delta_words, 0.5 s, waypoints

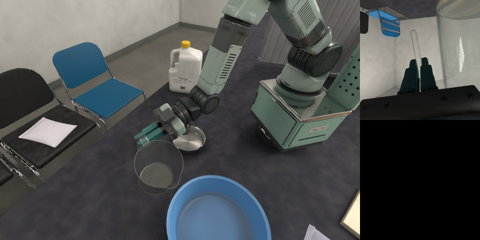R -110 399 338, -82 29 -49, 56 23 -80, 9. Camera 651, 0 69 73, 100 0 0

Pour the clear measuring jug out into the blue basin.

R right 50 up 10 near 15 tipaway 10 ccw 3 tipleft 8 close 9
